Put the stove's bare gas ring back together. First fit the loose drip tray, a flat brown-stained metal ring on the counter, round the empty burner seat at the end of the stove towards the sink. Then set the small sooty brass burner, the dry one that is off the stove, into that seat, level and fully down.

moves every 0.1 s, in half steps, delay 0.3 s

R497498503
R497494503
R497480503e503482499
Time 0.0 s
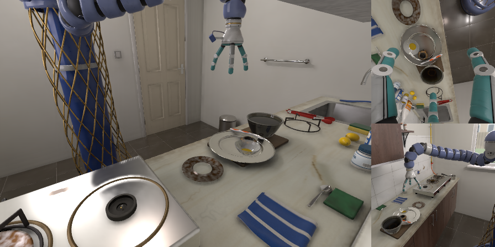C523 R545518441500600500517500599142t500418647i571541647m429541647e478445442

R499462504e503468499
R499448504e504454499
R499442504e503450497
R497442501e501446496
R497442501e501442496
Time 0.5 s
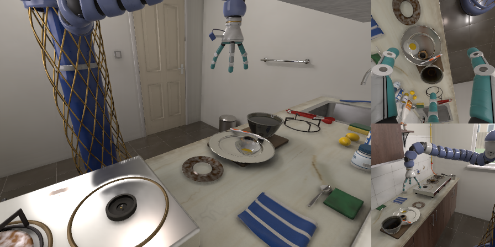C523 R545516441500600500517500599142t500418647i571541647m429541647e478443441

R497440503e503442499
R499442504e503442499
R499454504e503448499
R499472504e502468501
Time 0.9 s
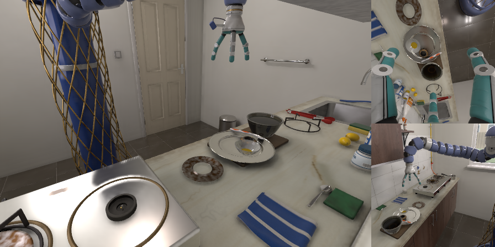C523 R545506441500600500516500599142t500418647i571541647m429541647e478434441

Re503486499
hold
hold
R497498503
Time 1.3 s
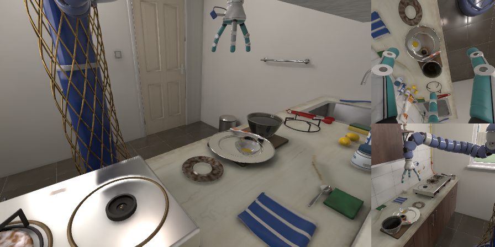C523 R545499441500600500517500599142t500418647i571541647m429541647e478426442

hold
hold
R502512488496512492500t500512500i490494500m510494500
R507524475495522485500
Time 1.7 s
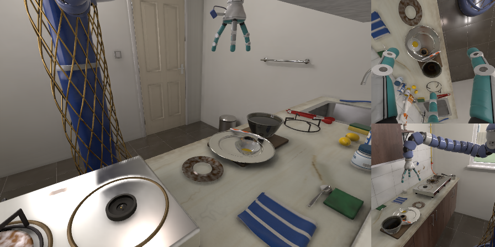C523 R545498441500600500517500599142t500418647i571541647m429541647e478426442

R506526472495526485500t500511500i491495500m509495500
R506516479497520486500t500507499i491495499m509495499
R503510491499512491500t500506500i491495500m509495500
R503508492499508491500t500505500i491495500m509495500
R503508492498506493500t500506500i490494500m510494500
